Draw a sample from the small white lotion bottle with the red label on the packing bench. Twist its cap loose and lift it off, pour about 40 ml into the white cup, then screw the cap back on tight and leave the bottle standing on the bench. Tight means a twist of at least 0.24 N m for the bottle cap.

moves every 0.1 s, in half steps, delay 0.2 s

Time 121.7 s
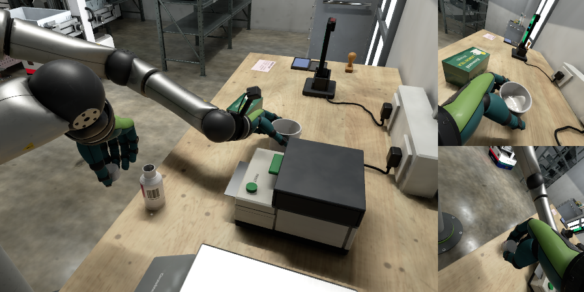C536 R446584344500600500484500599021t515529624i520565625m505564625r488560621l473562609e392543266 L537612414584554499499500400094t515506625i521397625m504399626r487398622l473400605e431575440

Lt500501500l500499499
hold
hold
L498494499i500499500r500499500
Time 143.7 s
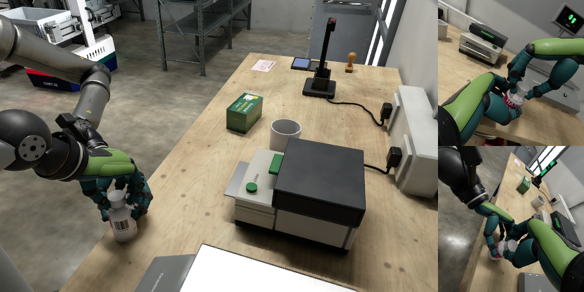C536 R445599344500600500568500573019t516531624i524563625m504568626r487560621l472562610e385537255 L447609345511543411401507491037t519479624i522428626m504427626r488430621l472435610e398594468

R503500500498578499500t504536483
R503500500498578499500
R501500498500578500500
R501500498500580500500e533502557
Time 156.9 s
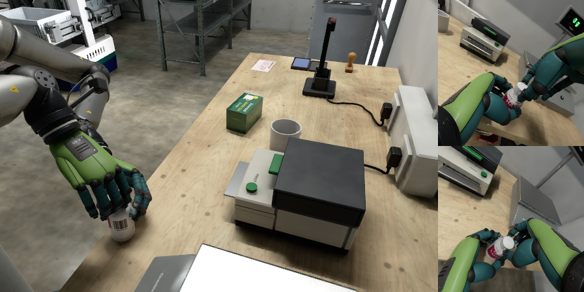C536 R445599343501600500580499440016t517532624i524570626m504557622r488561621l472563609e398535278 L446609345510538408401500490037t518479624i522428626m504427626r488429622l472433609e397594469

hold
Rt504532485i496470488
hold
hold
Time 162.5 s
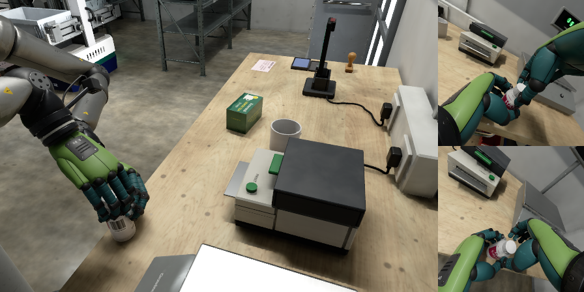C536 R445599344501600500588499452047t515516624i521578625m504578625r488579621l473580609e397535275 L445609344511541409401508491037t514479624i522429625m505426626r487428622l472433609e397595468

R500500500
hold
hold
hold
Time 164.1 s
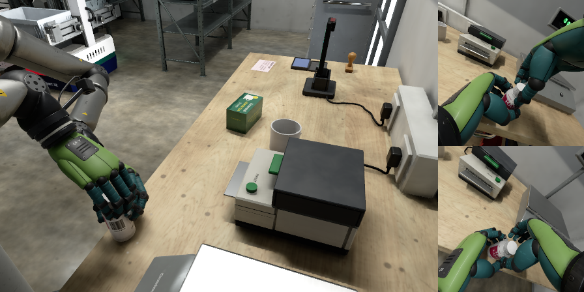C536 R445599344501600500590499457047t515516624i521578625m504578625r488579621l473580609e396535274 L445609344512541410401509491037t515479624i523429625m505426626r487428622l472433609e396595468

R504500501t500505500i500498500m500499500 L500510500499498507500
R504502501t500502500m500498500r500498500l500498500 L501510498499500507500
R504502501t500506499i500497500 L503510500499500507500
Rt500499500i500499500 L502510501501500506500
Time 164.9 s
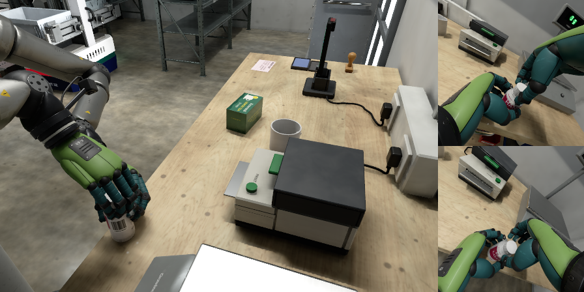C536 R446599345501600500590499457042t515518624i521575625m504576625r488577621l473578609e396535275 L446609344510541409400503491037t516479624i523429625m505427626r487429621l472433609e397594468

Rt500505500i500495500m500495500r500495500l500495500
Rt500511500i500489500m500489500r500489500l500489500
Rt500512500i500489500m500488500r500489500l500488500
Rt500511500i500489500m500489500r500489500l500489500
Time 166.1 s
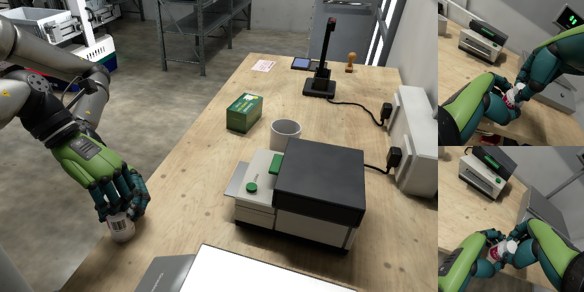C536 R446599345501600500590499457025t515526625i521565626m504566626r488560621l473562609e397535275 L446609344510541409400504491037t516479624i523429625m505427626r487429621l472433609e397594468

R500500500t500502500i500499500m500499500
Rt500506499i500498500m500498499
Rt502524493i499489497m500493498
R500500500t504539483i499480492m501488495
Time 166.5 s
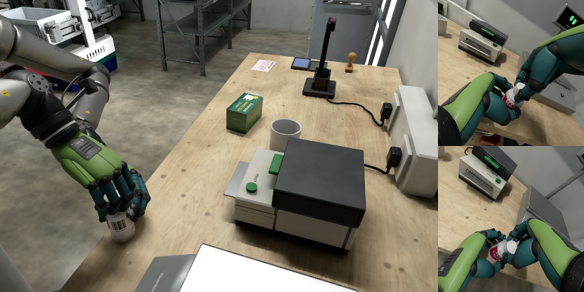C536 R446599345501600500590499457025t515525625i521566626m504566626r488560621l473562609e397535275 L446609344510541409400504491037t516479624i523429625m505427626r487429621l472433609e397594468

Rt506545477i499476490m501486494
R500498500500502500500t505543478m501485494
R503498500500508500500i498476490m501483493r500499500l500499500
R503498500500514500500t504540479i498477490m501483493
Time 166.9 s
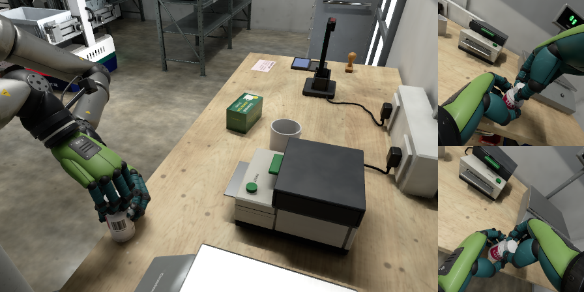C536 R445599345501600500590499457020t516530624i522564625m504567626r488560621l473562609e397535275 L446609344510541409400504491037t516479624i523429625m505427626r487429621l472433609e398594468

R501498498500518500500t504534485i498481493m501485494e507496516
R501498498500522500500t505535484
R503498500500516500500t505538482i497479492m500483493
Rt507539481
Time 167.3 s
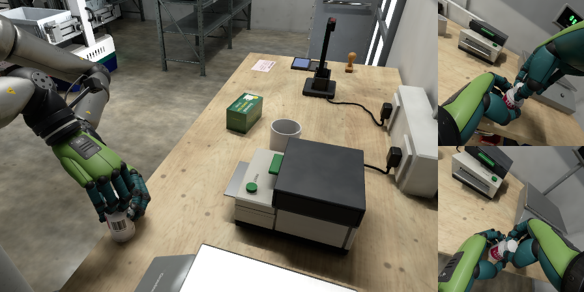C536 R445599345501600500585499447021t514530624i522564625m504567626r488559621l472561609e398535278 L446609344510541409400503491037t516479624i523429625m505427626r487429621l472433609e398594468

Rt508538482
Rt508537483i498480492
R501498498
R501498498500502500500t508536484m502484493
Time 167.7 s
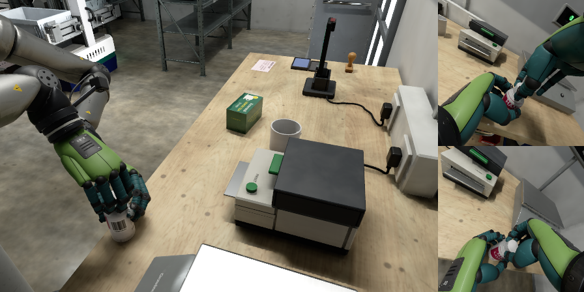C536 R446599345501600500583499444020t513530624i523563625m503567626r488559621l472561609e398536279 L446609344509541409400504491037t516479624i523429625m505427626r487429621l472433609e398594468

R503498497500512500500
R504498498500518500500t508535485i497481493m502484494
R503498500500512500500m501484494
Rt510535485
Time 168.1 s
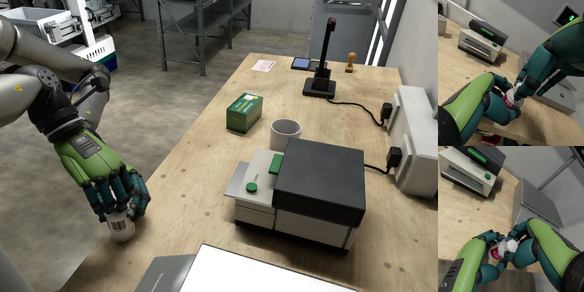C536 R446599345501600500579499439021t513530624i524563625m504567626r488559621l472561609e399536280 L446609344509541409400504491037t516479624i523429625m505427626r487429621l472433609e398594468

Ri497483493
R501500498t511534485
R501500498500504500500
R501498498500512500500
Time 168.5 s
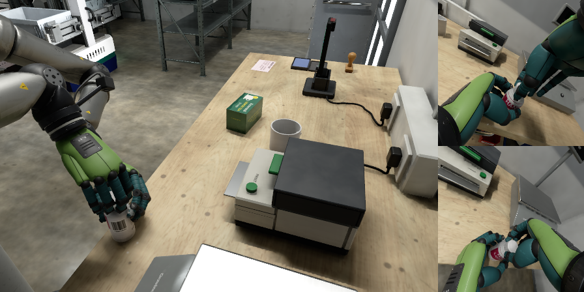C536 R446599345501600500578499437021t512529624i523563625m504567626r488559621l472561609e399536281 L446609344509541409400503491037t516479624i523429625m505427626r487429621l472433609e398594468

R501498498500518500500
R500498500499514502500
Rt513535485
hold
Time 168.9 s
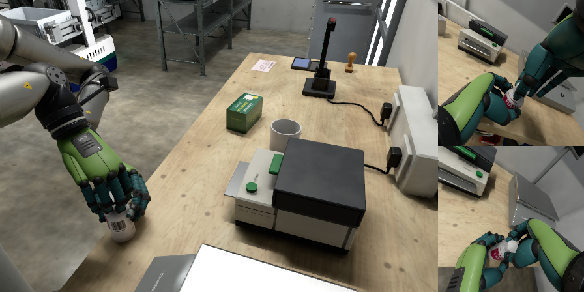C536 R446599345501600500572500431021t511529624i523562625m504568626r488559621l472561609e400537283 L446609344509541409400504492037t516479624i523429625m505427626r487429622l472433609e398594468

hold
Rt515535485
R501498498500506500500
R501498498500516500500
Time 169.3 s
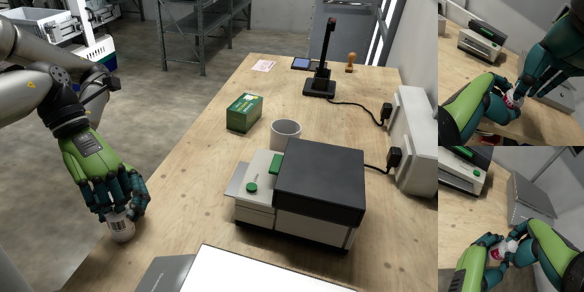C536 R446599345500600499572500430021t511529624i523562625m504568626r488559621l472561609e400537283 L446609344509541409400504492037t516479624i523429625m505427626r487429622l472433609e398594468

R501498498500518500500
Rt516535484
R500498497500506500500t508532485m500483493
Rt494523488i499487495m500487495r500498500l500498500
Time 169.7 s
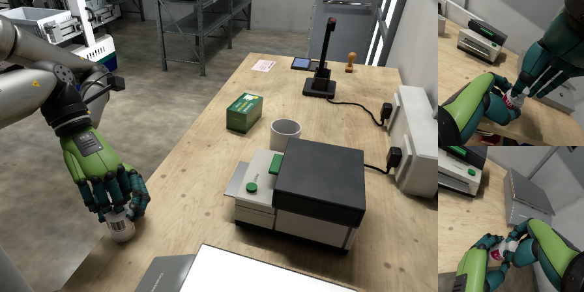C536 R446599345500600500566499425015t521534623i522560624m504567626r488559621l472561609e400538285 L445609344509541409400504492037t516480624i523429625m505427625r487429621l472433609e398594468

R496500502502500501500t492512495l500497500
Rt492510496m501492497r500498500
Rt492508497i499489496r500498500l500498500 Lt504454481r501507498
Rt495506498i499489497r500498500l500498500
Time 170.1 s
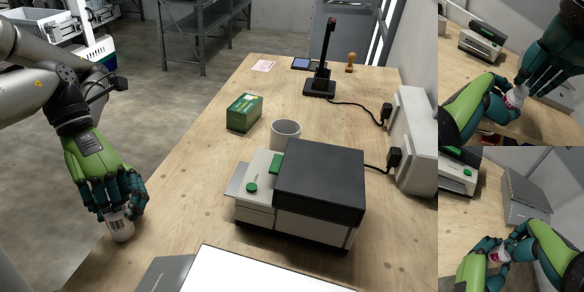C536 R447599344501600500565499424000t527552617i521557623m503561625r488557621l472559609e400538284 L445609344509541409400504491036t515480624i523430625m505427625r487429621l472433609e397594468

Rt494503499i499491497m500493497r500500501l499500500
R495502503t492491503i500499499m500499499r500505501l500506500
Rt490479506i500508501m500505500r500510500l500509500
Rt489476506i501510501m500506500l500510500
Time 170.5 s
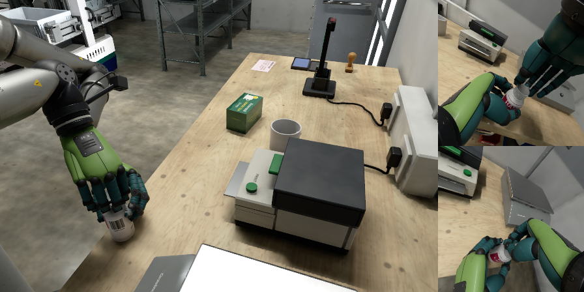C536 R447599344501600500564500424000t527551618i520557624m504561625r488556622l472557609e400538284 L445609344510541409400504491036t516480624i523430625m505428625r488429621l472433609e397594468

Rt487473507m500506501r500507500l500507500 Lm499513496r501505499
Rt486472506 Li497522492
Rt485471505m500501500
Rt485473503i500499500m500499500r500499500l500499500 Lt506452480i497521493
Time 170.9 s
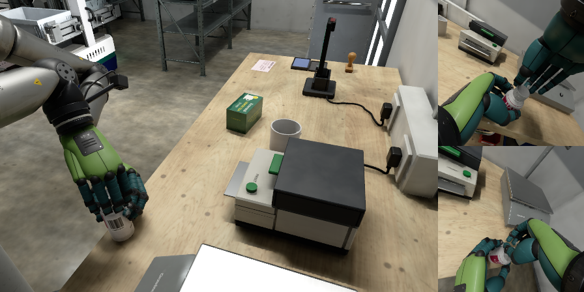C536 R447598344501600500564499423010t523542620i521567625m504567625r488566622l472569609e400538285 L445609344510540409400504491036t514482624i523433624m505429625r489429621l472433609e397594469

Rt484469501i500504501m500504500r500505500l500505500 Li498521493r499504500
Rt484466499i500507500m500507500r500508500l500508500
Rt490481497 Lt503454481i499525491m500513496r500505499
Rt505506500 L500506500
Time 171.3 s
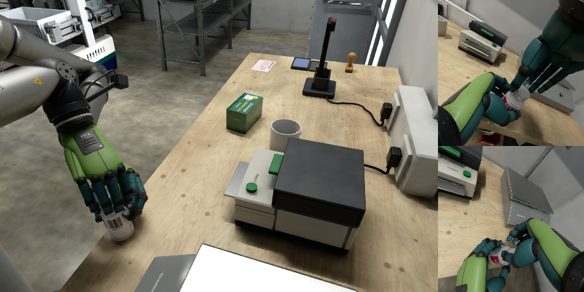C536 R446599345500600500564500423042t510512625i521569626m504569625r488569622l472572609e400538285 L446610344510541409401504491036t518480624i521430625m504428625r488430621l472433609e397594468

Rt509516501
Rt508516501 Lt500455481i499527490m501514495
Rt504508500
hold
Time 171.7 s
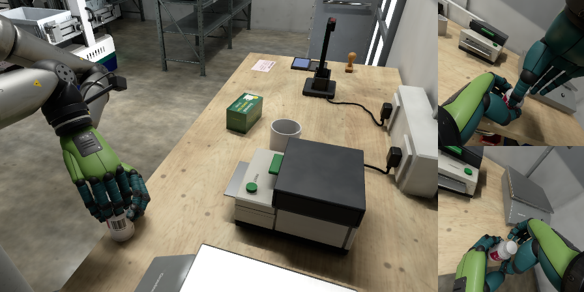C536 R446599345500600500565500424045t512514624i521574625m504574625r488575622l472577609e400538285 L446609344510541409400504491036t518480624i521430625m504428625r488430621l472433609e397594468

Rt501501500 Lt499455481
Rt501499500i500502500m500502500r500501500l501501500
Rt501495500i500506500m500505500r500505500l501505500
Rm500505500l500505500
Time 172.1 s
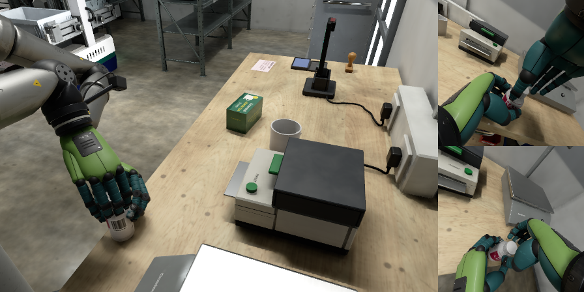C536 R446599345500600500565500424040t515519624i521574625m504574625r488575622l472577609e400538285 L446609344510541409400504491036t517480624i520430625m504428625r488430621l472433609e397594468

Rt500497500 Lt498455481
hold
hold
hold
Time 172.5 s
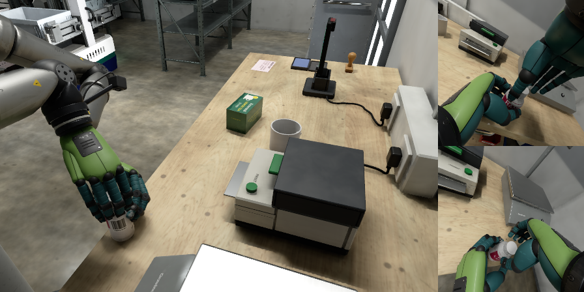C536 R446599345500600500565500424050t515514624i521579625m504579625r488580622l472582609e400538285 L446609344510541409400503491036t516480624i520430625m504428625r488430621l472433609e397594468

Lt497455481
hold
hold
hold
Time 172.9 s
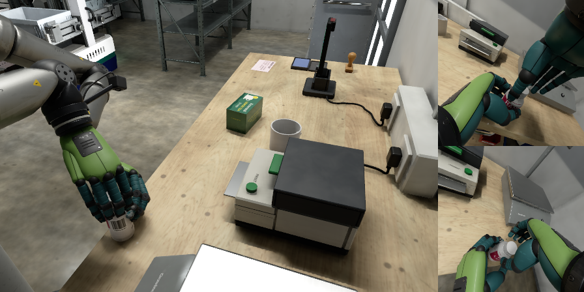C536 R446599345500600500565500424050t515514624i521580625m504579625r488580622l472582609e400538285 L446609344510541409400503491036t516480624i520430625m504428625r488430621l472433609e398594468

R499500502500476500500t500503500i500499500m500499500r500499500l500498500e496486483
R496500502500452500500t500506500i500498500 Lt496456482
R496502499500436500500t500502500i500499500
R497502500500428500500t500499500i500499500m500499500e475486440
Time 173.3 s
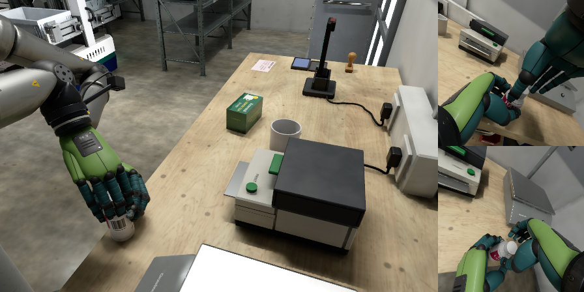C536 R446599345500600500574500433048t515516624i521579625m504579625r488579622l472581609e399536281 L446609344510541409400503491036t516480624i520430625m504428625r488429621l472433609e398594468

R498500499500422500500
R498500499500422500500
R498502499502422501500e466494441
R500500500502424501500t500501500i500498500m500498500r500498500l500499500
